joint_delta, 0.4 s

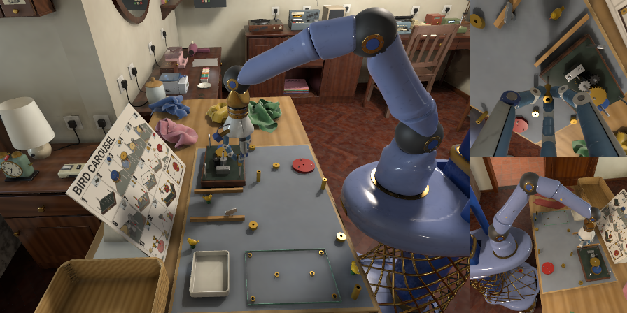R joints -11 32 -29 92 17 60 50, 545 -79 121, 0 0 -100, 31 -95 0, 8, tips 0 -13 146, 9 6 147, -11 6 147. Torso joints 515. Base. Camera 554 653 648, 0 -81 -58, -100 1 -3

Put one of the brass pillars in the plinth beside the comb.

R506518509519511464491492t500508496i490492494m511494494 B500500500
